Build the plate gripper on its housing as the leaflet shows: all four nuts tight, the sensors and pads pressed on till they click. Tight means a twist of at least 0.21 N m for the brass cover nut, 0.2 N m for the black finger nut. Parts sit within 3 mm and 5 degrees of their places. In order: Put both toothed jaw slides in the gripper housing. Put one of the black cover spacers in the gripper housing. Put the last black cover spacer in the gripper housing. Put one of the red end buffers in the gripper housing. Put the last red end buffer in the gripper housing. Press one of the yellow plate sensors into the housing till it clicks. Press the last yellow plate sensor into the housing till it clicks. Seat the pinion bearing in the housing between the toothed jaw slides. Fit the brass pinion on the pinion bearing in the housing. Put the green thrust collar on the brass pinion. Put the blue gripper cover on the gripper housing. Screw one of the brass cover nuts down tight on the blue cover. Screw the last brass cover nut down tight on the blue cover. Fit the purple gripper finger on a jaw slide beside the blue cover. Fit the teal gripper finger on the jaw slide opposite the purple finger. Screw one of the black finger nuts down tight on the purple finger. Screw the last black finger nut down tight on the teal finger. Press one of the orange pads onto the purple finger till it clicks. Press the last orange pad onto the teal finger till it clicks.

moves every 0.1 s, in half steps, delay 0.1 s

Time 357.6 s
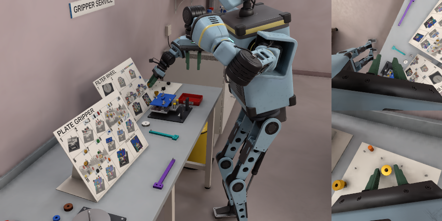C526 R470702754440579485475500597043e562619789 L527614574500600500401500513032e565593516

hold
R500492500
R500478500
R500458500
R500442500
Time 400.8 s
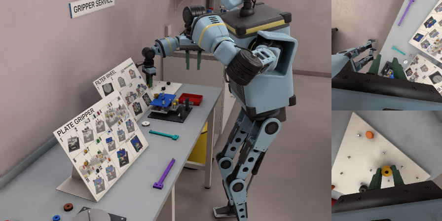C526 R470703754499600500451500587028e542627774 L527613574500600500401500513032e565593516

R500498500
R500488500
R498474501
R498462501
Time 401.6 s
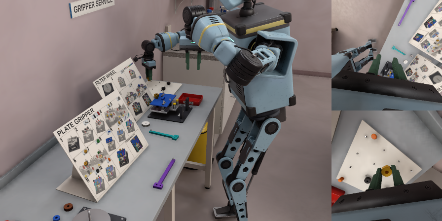C526 R470689754499600500451500587027e543623777 L527613574501600500401501513032e565593516

R501448502
R500464500501500497500
R499476498
hold
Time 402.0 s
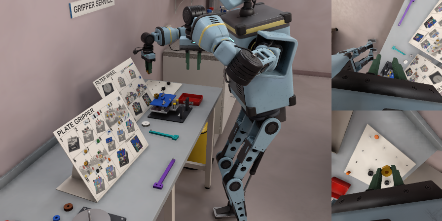C526 R470679754500600500451500587027e544619778 L527613574501600500401501513032e565593516

R500498500
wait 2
B499500499
B495504489
B487511472
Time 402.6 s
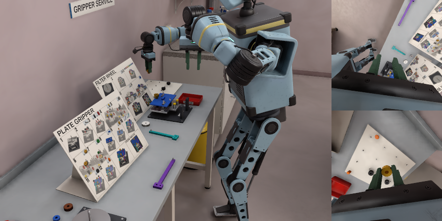C526 R470678754500600500451500587027e544619778 L527614574501600500401501513032e565593516

B479518455
B475522446
B475522446
B479518454
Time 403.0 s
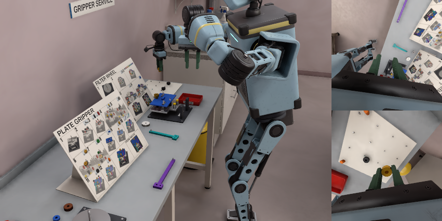C526 R493678764500600500462500592027e568619778 L527613578501600500403501525032e558593516

B486511470
hold
hold
hold
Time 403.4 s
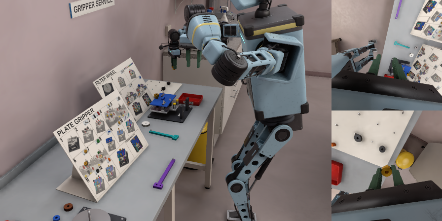C526 R512678769500600500471500596027e588619777 L528613581500600500406500534032e552593517

hold
hold
hold
hold
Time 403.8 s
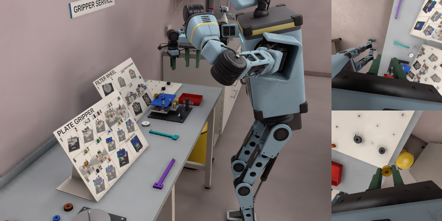C526 R510678769500600500470500596027e587619777 L527613581501600500406501534032e552593517

hold
R499498480500488500500
R498496457500472500500
R496496436500454500500
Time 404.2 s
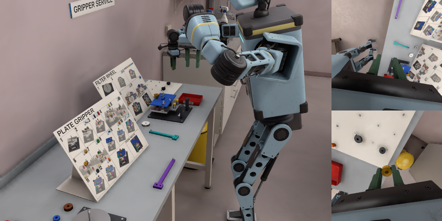C526 R510678768500600500467500594027e587619777 L527614581501600500406501534032e552593517

R494496424500440500500
R493496420500430500500
R494496421499426498500
R496494423499424498500
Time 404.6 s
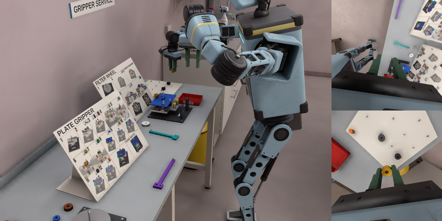C526 R509677752500600501430500572027e583621775 L527614581501600500406501534032e552593517

R495494426498424501500e473498483
R496496430498424501500
R496496433500422500500
R496498433500422500500
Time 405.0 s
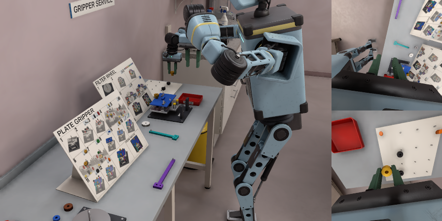C526 R508676736500600500402500521027e577621771 L527613581500600500406500534032e552593517

R495496434499424498500
R495496434499424498500
R495496434498424501500
R496496433498424501500e468496474
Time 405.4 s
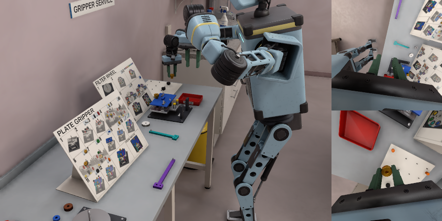C526 R507676721501600500407501463027e570622765 L527614581501600500406501534032e552593517

R496496433498424501500e466494471
R495496431500422500500
R495496429500422500500
R495496426500424500500
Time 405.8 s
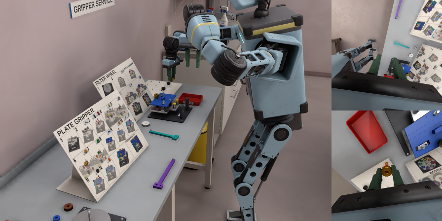C526 R506675706500600500444500417027e562622758 L527613581501600500406501534032e552593517

R496496423498424501500
R495494416498422501500
R495496410498426501500
R493496401500442500500
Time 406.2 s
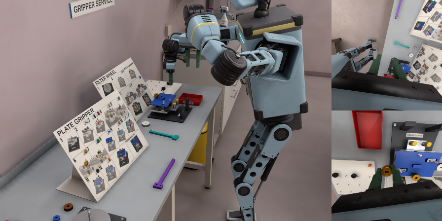C526 R505674689500600500500500400027e554622748 L527613581500600500406501534032e552593517

R492496397500458500500e459492422
R494502409498478501500
R496512430
R498520460
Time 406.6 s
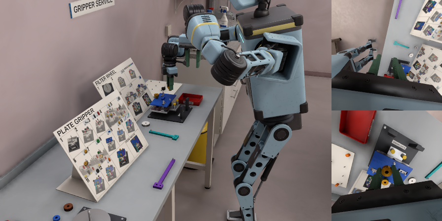C526 R503674667500600500533500406027e545621732 L527613581500600500406500534032e552593517

R498520486500500500500
R502514499
hold
R500500500
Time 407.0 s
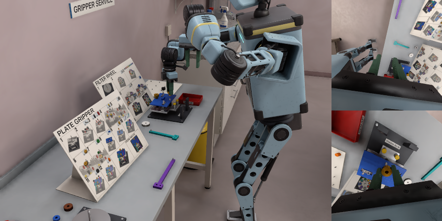C526 R503678662500600500533500406027e544623727 L527614581501600500406501534032e552593517

hold
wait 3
R501502502
R500506503
R500510503
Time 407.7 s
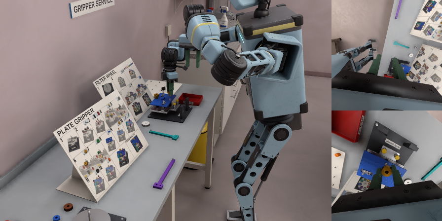C526 R503678662500600500533500406027e544624727 L527613581500600500406500534032e552593517

R498510501
R500510500
R500512500500498500500
R500512500
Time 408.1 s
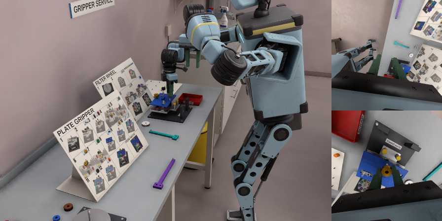C526 R503680662500600500533500406027e544625727 L527613581500600500406501534032e552593517

R500510500
R500510500
R500512500
R500510500
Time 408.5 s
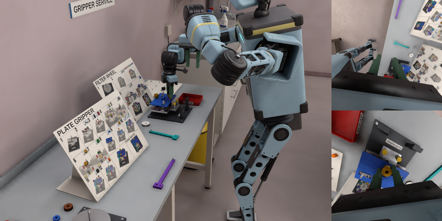C526 R503683662500600500534500406027e545626727 L527613581500600500406500534032e552593517

R500510500
R500508500
R500500500
hold
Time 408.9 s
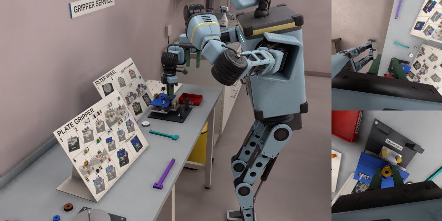C526 R503684662500600500534500406027e545626727 L527613581500600500406500534032e552593517

hold
hold
hold
hold
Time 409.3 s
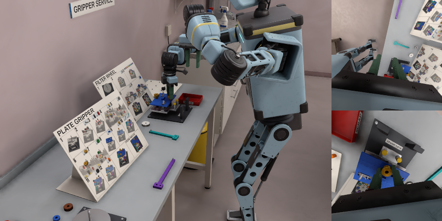C526 R503684662500600500534500406027e545626727 L527613581500600500406501534032e552593517

R500500500500550500500
R498500501500598500500
R498500501500612500500
R498500501502614499500
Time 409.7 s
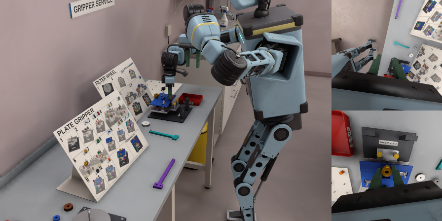C526 R503684662500600500488500401027e545628727 L527613581500600500406500534032e552593517

R498500501502614499500
R498500501500614500500e505512496
R498500501500616500500
R498500501502616499500
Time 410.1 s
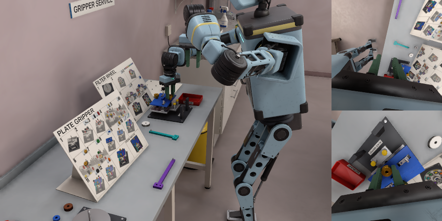C526 R503684662499600500416499446027e547632726 L527613581500600500406500534032e552593517

R498500501502614499500
R498500501500614500500
R498500501500614500500
R498500501500614500500e505518493
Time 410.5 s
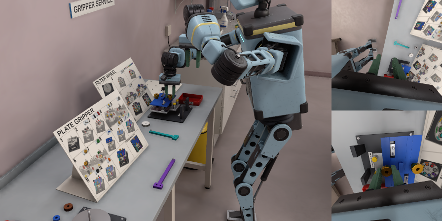C526 R503684662499600500404499529027e548637724 L527613581500600500406500534032e552593517

R498500501499616498500
R498500501499616498500
R498500501500614500500
R498500501500614500500
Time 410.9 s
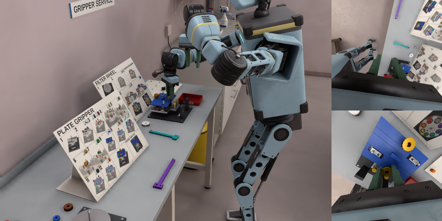C526 R503684662499600500461499592027e550642722 L527613581500600500406500534032e552593517

R500500503500614500500e510522487
R500500503500614500500
R500500503500614500500
R500500503500616500500
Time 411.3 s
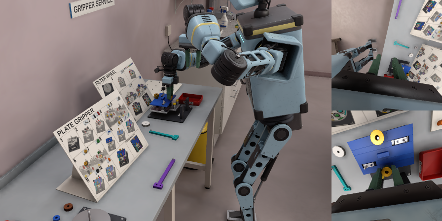C526 R503684662500600500545500589027e552647719 L527613581500600500406500534032e552593517

R500500503500616500500e512524480
R500500503500614500500
R498500504500614500500
R498500504500606500510
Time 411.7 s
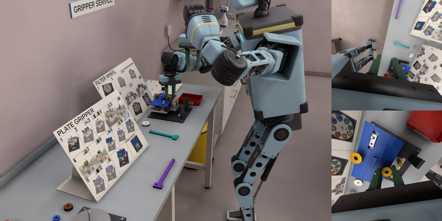C526 R503684662500600500597500522027e555653714 L527614581501600500406501534032e552593517

R498500504500566500508
R502502499500522500500
hold
R500500497500492500500e493490511
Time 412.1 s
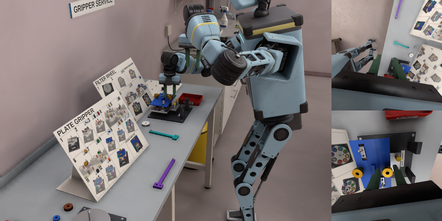C526 R503685663500600500598500482035e558657710 L527613581500600500406501534032e552593517

R499498498500450500500e475458545
R499498498500406500500e457422570
R501500502500388500500e463426559
R501500502499386498500
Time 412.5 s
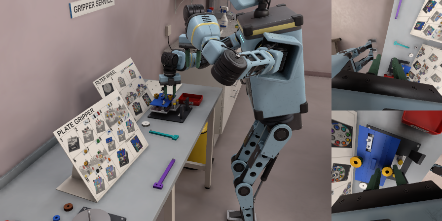C526 R503684662499600501596501529035e552648718 L527614581501600500406501534032e552593517

R502500499499386498500
R500500500499386498500
R500500500499386498500e490470513
R499498498500384500500
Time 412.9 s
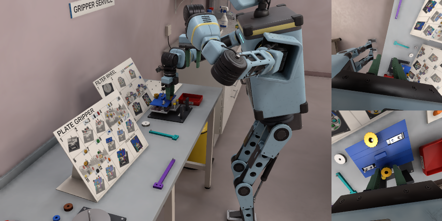C526 R503685662500600500540500592035e549641723 L527614581500600500406501534032e552593517

R500498500500384500500
R500500500500386500500
R500500500498386501500
R500500500500386500500
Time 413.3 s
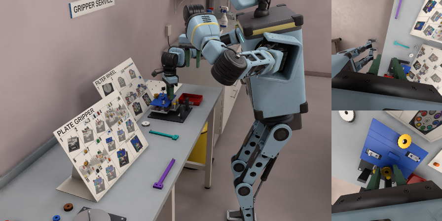C526 R503684662499600500455499589035e547635725 L527614581501600500406501534032e552593517

R500500500500386500500e491476505
R500500500500386500500
R500498500500386500500
R500498500500386500500
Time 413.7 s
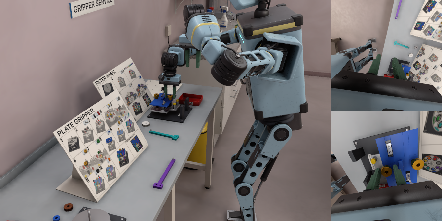C526 R503685662500600500403500523035e546631726 L527614581501600500406501534032e552593517

R500500500500384500500
R500502500500384500500
R499500498500386500500e494480502
R500500500500386500500
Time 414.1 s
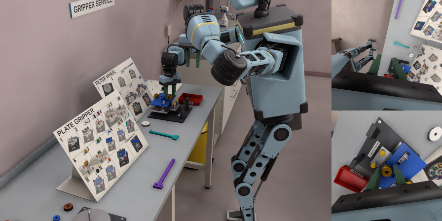C526 R503685662500600500420500440035e545628727 L527613581500600500406500534032e552593517

R500498500500386500500
R500500500500386500500
R500500500500386500500
R500500500500386500500e497484503
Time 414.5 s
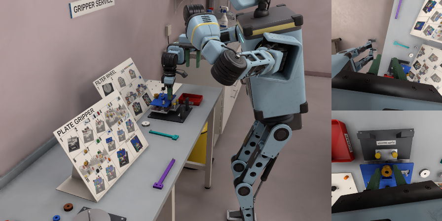C526 R503685662500600501495501400035e544624727 L527613581500600500406500534032e552593517

R500500500500386500500
R500500500500392500500
R500500500499434498500
R500500500499478498500
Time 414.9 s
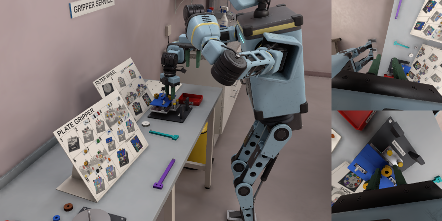C526 R503684662500600501568501427035e543621727 L527613581500600500406501534032e552593517

hold
hold
R500500500500500500465
hold
hold
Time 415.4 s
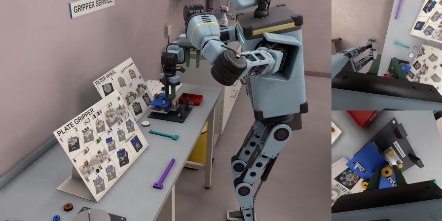C526 R503684662500600500571500430032e543621727 L527613581500600500406500534032e552593517

hold
R500500500500508500500
R500500500500548500500
R500500500500592500500e503504500
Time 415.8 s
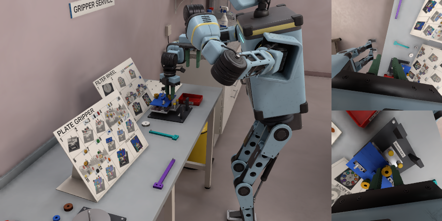C526 R503684662500600500569500428027e543621727 L527613581500600500406500534032e552593517

R500500500501610502500
R500500500500614500500
R500500500500616500500
R500500500502614499500
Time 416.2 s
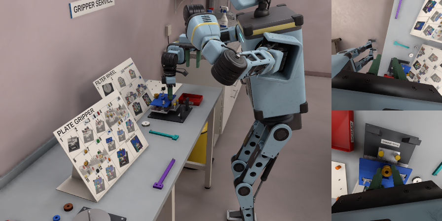C526 R503684662500600500499500400027e544623727 L527613581500600500406501534032e552593517

R500500500500614500500e502508499
R500500500500614500500
R500500500502614499500
R500500500502614499500
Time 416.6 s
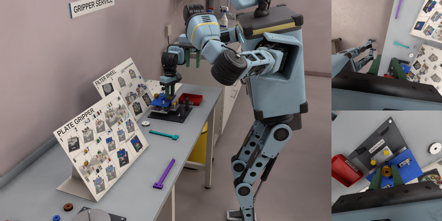C526 R503684662500600500423500436027e545626727 L527613581500600500406500534032e552593517

R500500500500614500500
R500500500500614500500e503512497
R500500500502614499500
R498500501500616500500
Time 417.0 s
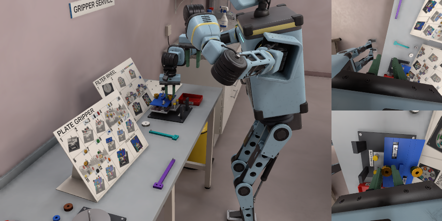C526 R503685662499600500401499517027e546630726 L527613581500600500406500534032e552593517

R498500501500616500500
R498500501499614498500e505516496
R498500501500614500500
R498500501500614500500
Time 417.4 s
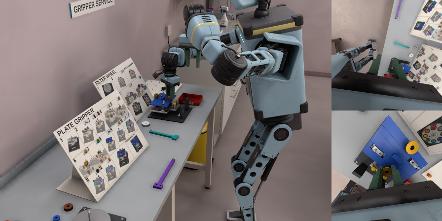C526 R503685662500600500450499587027e547634725 L527613581500600500406500534032e552593517

R498500501500614500500
R498500501500614500500e508518494
R498500501500614500500
R498500501500614500500
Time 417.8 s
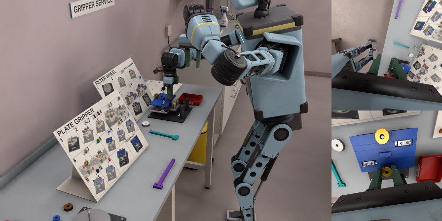C526 R503685662500600500534500594027e549639724 L527613581500600500406500534032e552593517

R498500501500616500500
R498500501500616500500e509522489
R500500503500614500500
R500500503500606500510
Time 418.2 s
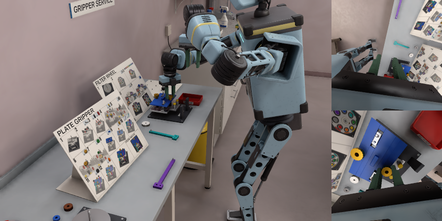C526 R503685662500600500594500534027e551644721 L527613581500600500406500534032e552593517

R500500503500566500509
R500500503500524500500
hold
R500500497500490500500
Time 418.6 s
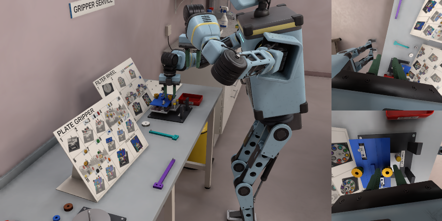C526 R503685663500600500599500483036e553648719 L527613581500600500406500534032e552593517

R500500497500450500500
R500500500500408500500e487474516
R500500500500388500500
R500500500500386500500
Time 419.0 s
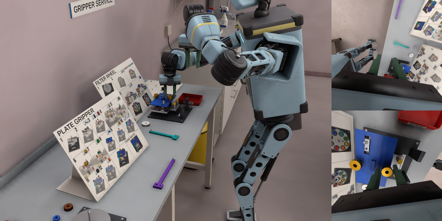C526 R503685662500600501598500520036e551645721 L527614581501600500406501534032e552593517

R500500500500386500500
R500498500500386500500
R500500500499384498500e489472512
R500500500499384498500
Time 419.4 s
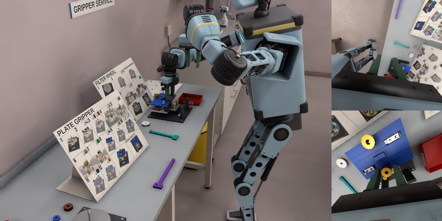C526 R503685662499600501548500588036e549640723 L527614581501600500406501534032e552593517

R500500500500386500500
R500500500500386500500
R500498500500386500500
R500498500500386500500
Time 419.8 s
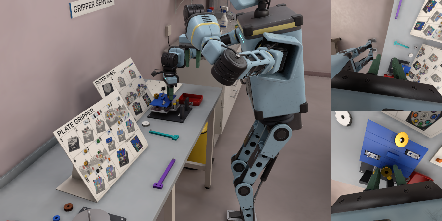C526 R503685662500600500463500593036e547635725 L527614581501600500406501534032e552593517

R500500500500386500500e492476506
R500500500500386500500
R500500500500386500500
R500500497500386500500
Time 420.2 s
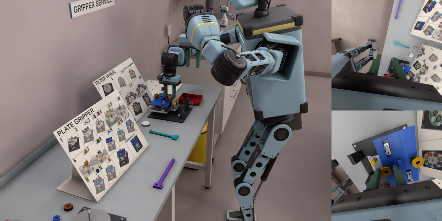C526 R503685663500600501405500532036e546630726 L527614581501600500406501534032e552593517

R500500500500386500500
R500500500500384500500
R500500500500384500500e495478504
R500500500500386500500
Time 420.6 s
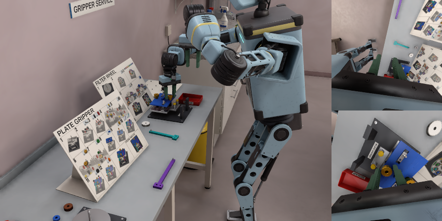C526 R503685662500600501415500447036e545627727 L527613581500600500406500534032e552593517

R500498500500386500500
R500500500499386498500
R500500500499386498500
R500500500500386500500
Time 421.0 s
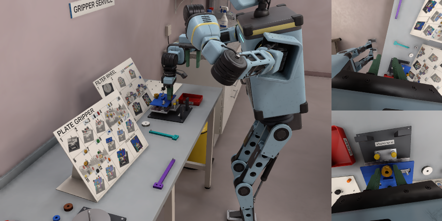C526 R503685662500600500486500401036e544624727 L527614581501600500406501534032e552593517

R500500500498384501500e497484503
R500500500498392501500
R498500501500434500500
R500500500
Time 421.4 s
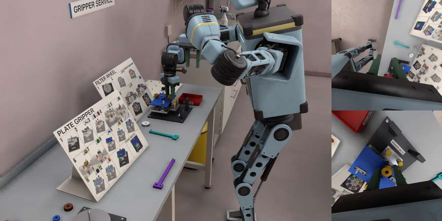C526 R503685662500600500565500424036e543621727 L527613581500600500406500534032e552593517

R500500500500498500500
hold
R500500500500500500465
hold
